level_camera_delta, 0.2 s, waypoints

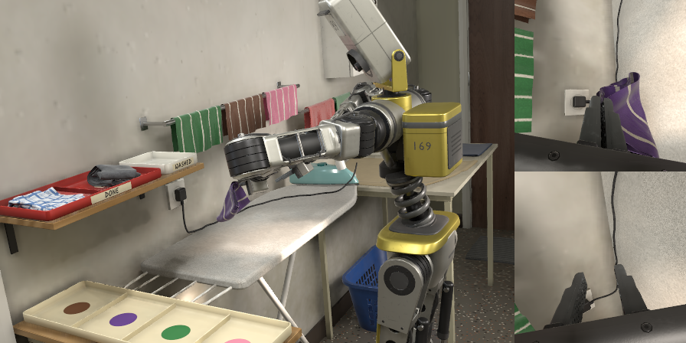R 13 474 1899, -77 50 39, 45 87 -23, 35. L -86 428 1659, -37 42 83, 17 91 -38, 2. Base. Camera 1513, -2 24 97, 99 10 0

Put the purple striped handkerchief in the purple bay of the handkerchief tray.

R500500500500500500501 L463492448500495500498 B499500500
